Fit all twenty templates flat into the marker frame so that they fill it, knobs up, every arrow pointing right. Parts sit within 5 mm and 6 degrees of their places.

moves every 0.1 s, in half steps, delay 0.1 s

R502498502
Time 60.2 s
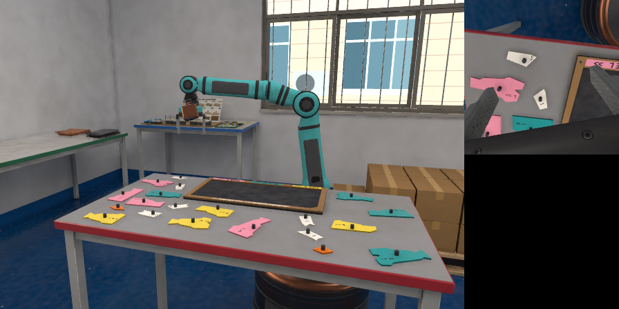C512 R451562666500600500600500502110

E494510
E481535
E466563
E456580
E459575
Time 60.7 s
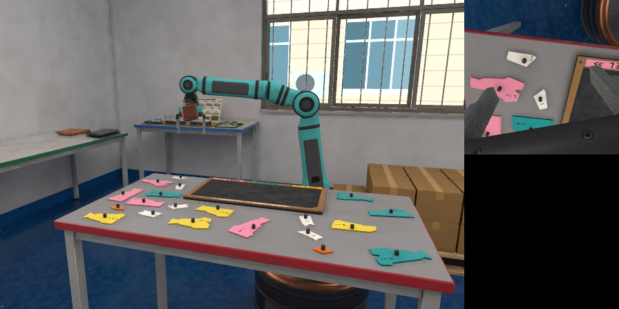C512 R451562666500600500600500502110

hold
hold
hold
hold
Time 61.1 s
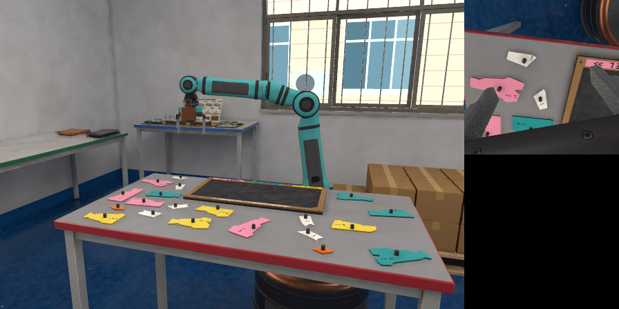C512 R451562666500600500600500502110

hold
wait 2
R510496494
R522492483
R551482459
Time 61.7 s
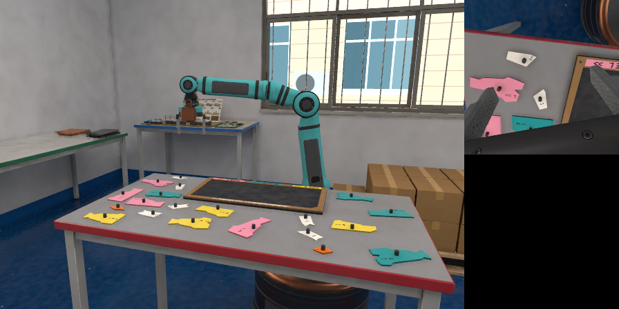C512 R451562666500600500600500502110

R579474436
R602468416
R614464405
R618464401
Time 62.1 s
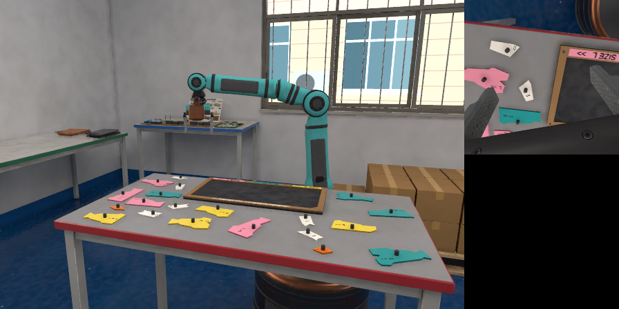C512 R463558655500600500600500502110

R620464399
R622462399
R622462399
R622462399
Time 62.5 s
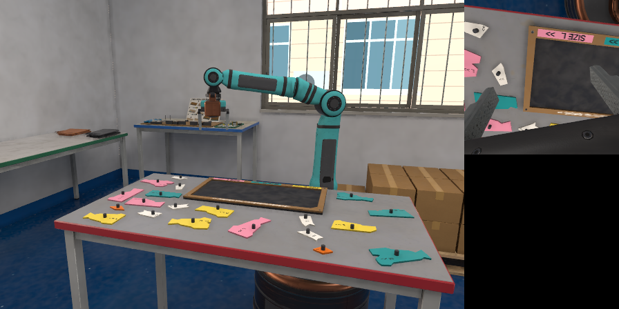C512 R482553639500600501600500502110

R622462399
R622464399
R622464399
R622462399
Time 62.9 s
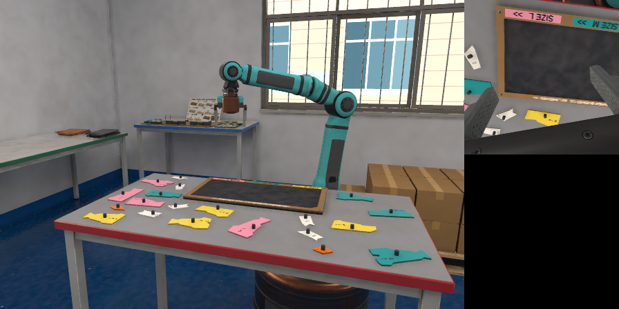C512 R502547622500600501600500502110

R622462399
R622462399
R622462399
R620464399
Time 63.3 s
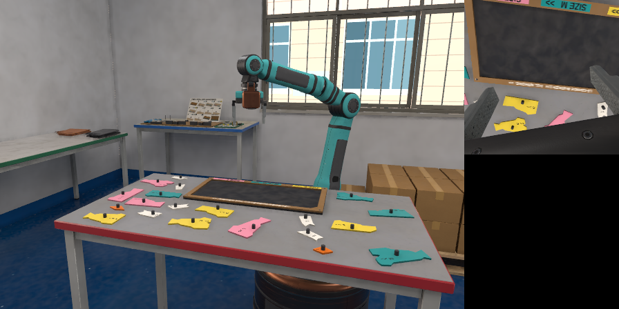C512 R521541606499600501600501502110

R620464399
R620462399
R620462397
R620462397
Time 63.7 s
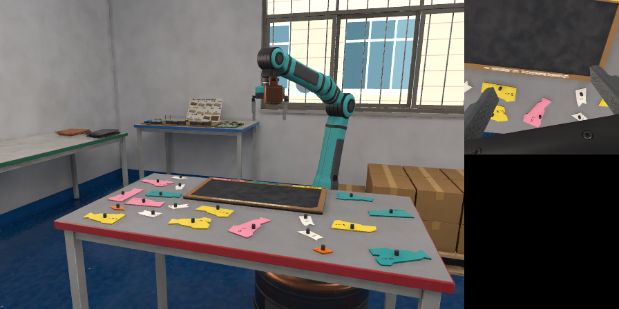C512 R540536589499600501600501502110

R620464397
R620464397
R620464397
R622462397
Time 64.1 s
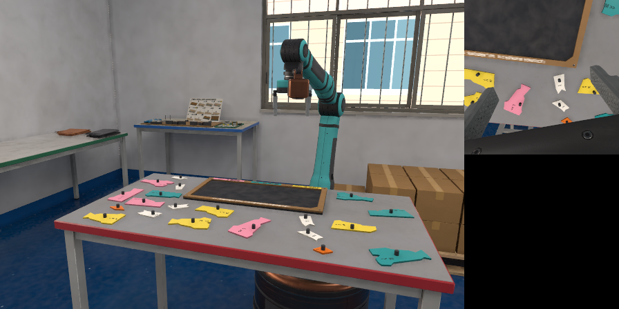C512 R559530573499600501600501502110

R622462399
R622462397
R622464397
R622464397
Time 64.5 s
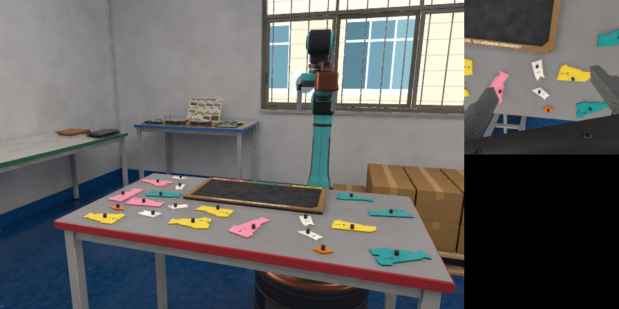C512 R578524556499600501600501502110

R620464397
R616466403
R606468408
R592472424
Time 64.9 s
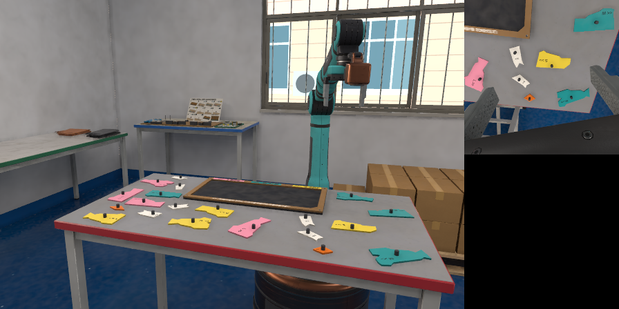C512 R597519540499600500600501502110

R571478440
R549484459
R529490475
R514494488
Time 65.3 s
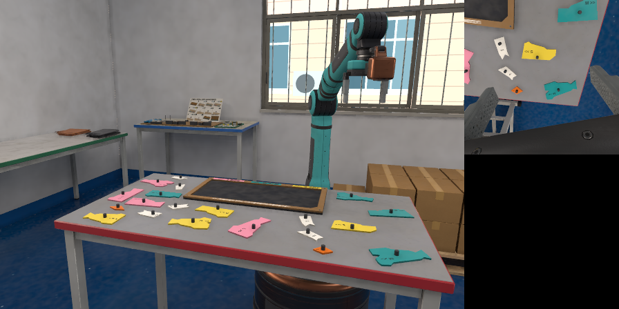C512 R608516530500600500600500502110

hold
R502498500
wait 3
R500498504500498500500
R500496504
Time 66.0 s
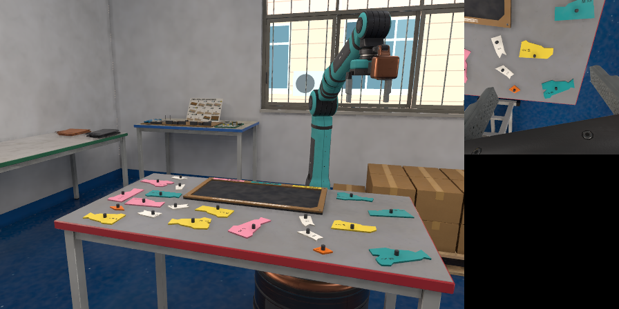C512 R610516529500600500600500502110

hold
R500496504
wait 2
B498498498
B492491491
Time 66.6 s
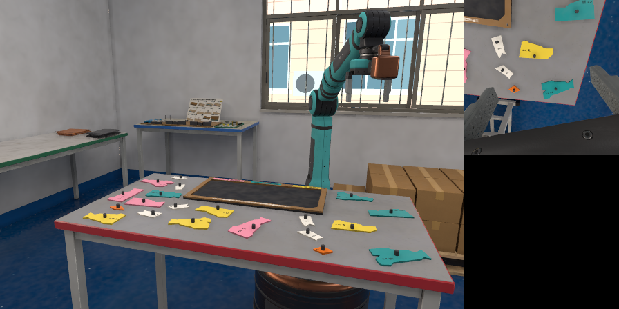C512 R610515529500600500600500503110

B483482481
R494496506 B473473471
B465465463
B458459457
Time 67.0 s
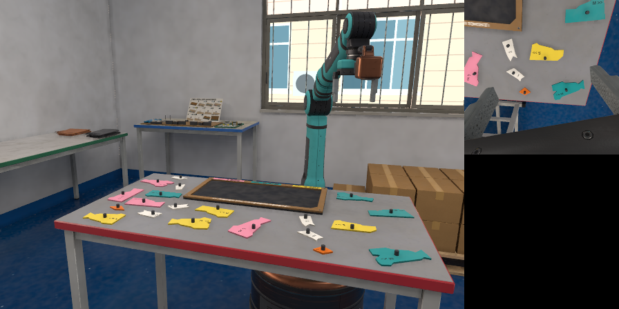C512 R597515535500600500600500498110

B454455452
B452453449
B452453449
B454455451
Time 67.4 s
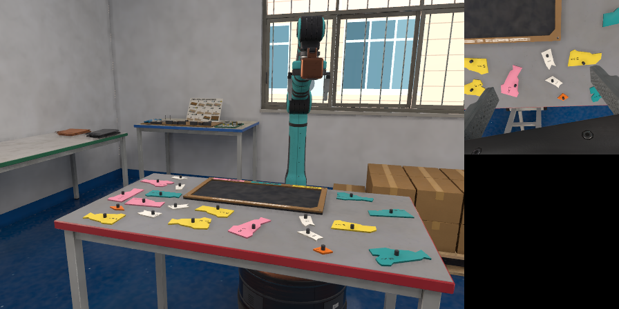C512 R562515556500600500599500485110

B459459456
B465465462
B473473471
B482482480
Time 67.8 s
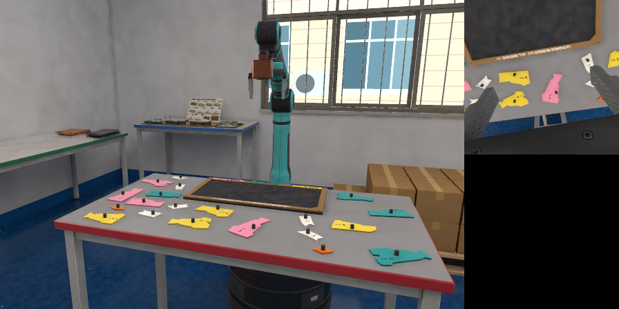C512 R531515579500600500596500473110

B492491491
hold
hold
hold
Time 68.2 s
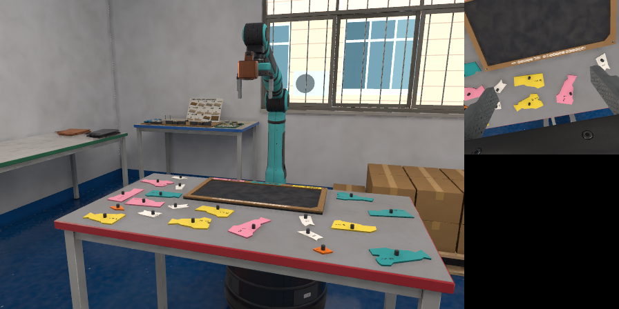C512 R523515586500600500595500469110

hold
hold
hold
E500502
E500516
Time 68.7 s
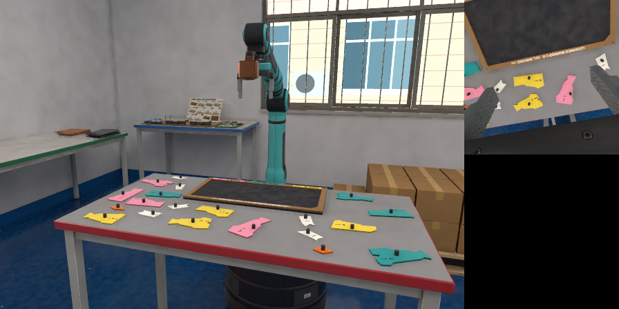C512 R523515586500600500595500470110

E500543
E500570
E500583
E500573
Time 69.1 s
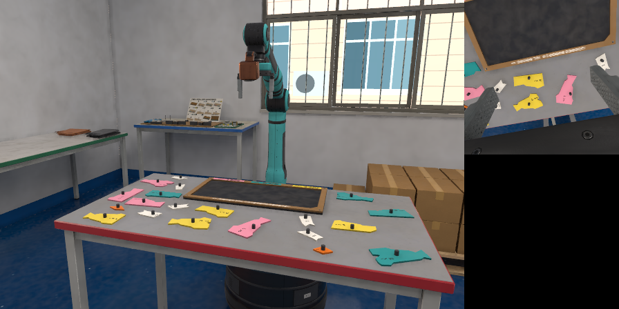C512 R524515586500600500595500470110

hold
hold
hold
hold
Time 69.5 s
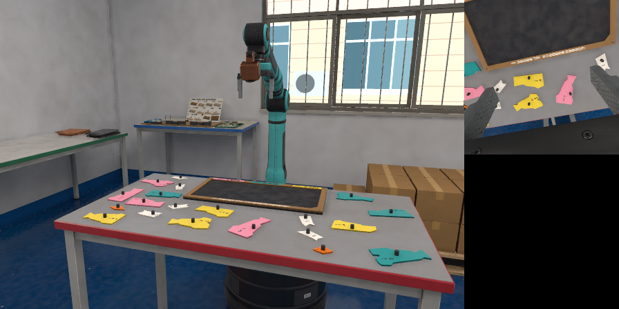C512 R524515586500600500595500470110

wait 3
R497508499500502500460
R489524493500506500460
R477560480500516500460
R462596468500524500500
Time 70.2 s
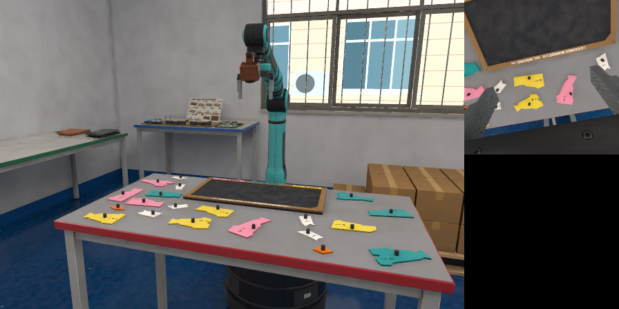C512 R523516586500600500595500469110

R451626458500532500500
R445640453500536500500
R443646451498538501460
R443650450498538501460
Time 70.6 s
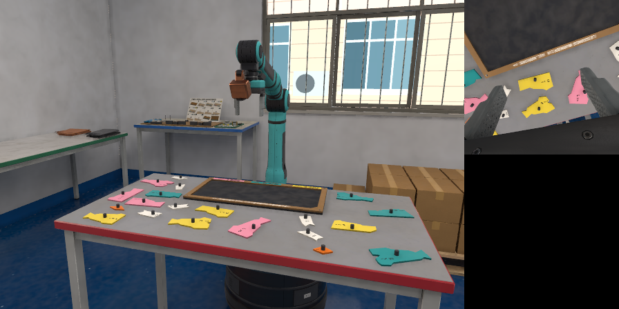C512 R516534579501600501589500454078

R443650450498538501469
R441650450499538503500
R441652449500538503500
R441652447498538501500
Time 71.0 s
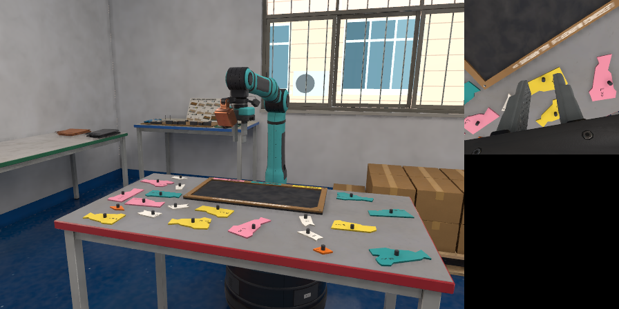C512 R507558571501600501577500437028

R442650448499538501500
R442650448499538501500
R445642451499536501500
R449632455499532502500
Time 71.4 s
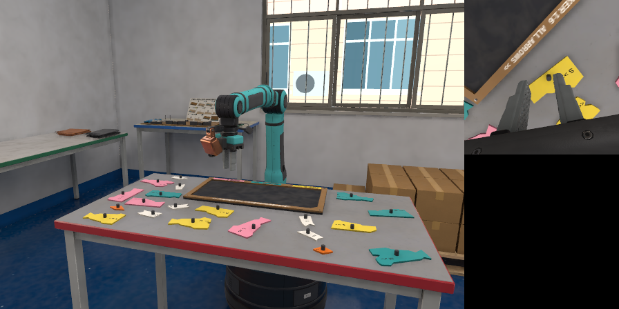C512 R497583562501600500562500422028

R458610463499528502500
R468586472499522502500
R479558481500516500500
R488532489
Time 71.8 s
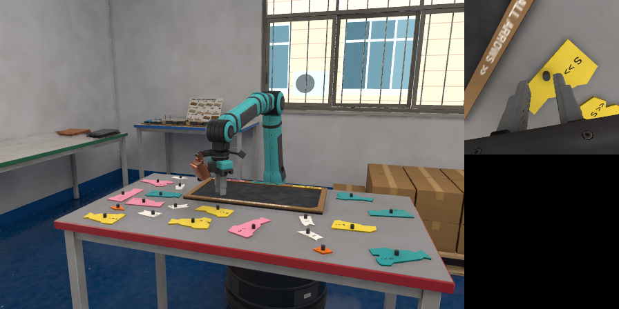C512 R490603556500600501548500412028

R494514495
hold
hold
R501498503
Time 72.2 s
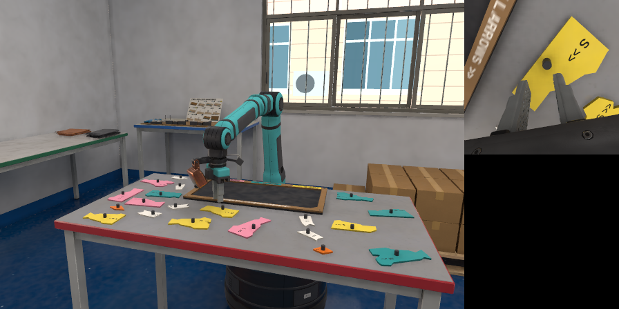C512 R488607554501600501545500411028

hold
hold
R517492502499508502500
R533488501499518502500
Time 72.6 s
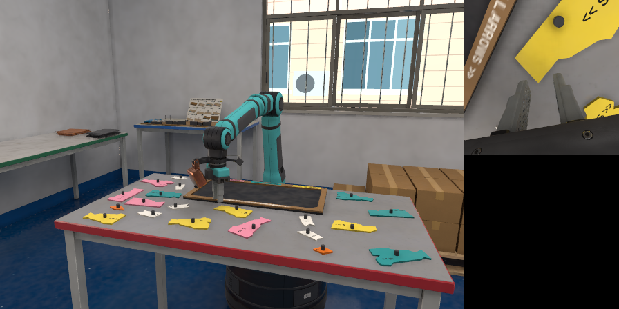C512 R488607554500600500545500411028

R560490501500532500500
R577494500500540500500
R571502501500538500500
R552504501500528500500
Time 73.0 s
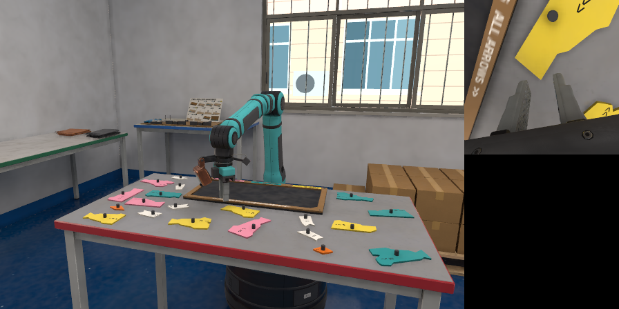C512 R495606554500600500532500405028

R529506502
R512504501
hold
hold
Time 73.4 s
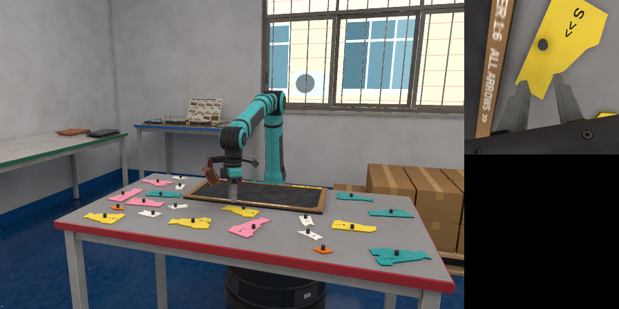C512 R502607554500600500520500402028

R512492502500506500500
R524488501500512500500
R545488501500522500500
R555494500500526500500
R550500501498524500500
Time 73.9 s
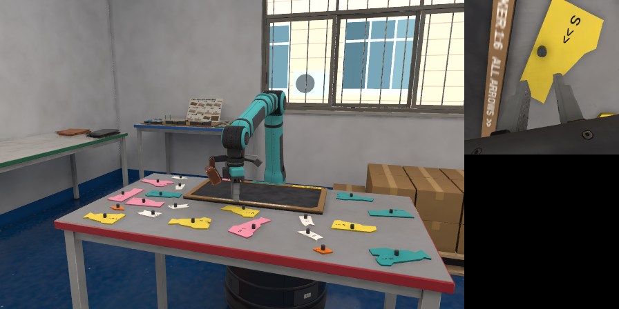C512 R505606554500600501515501401028

R536504500498518500500
R520504501
hold
hold
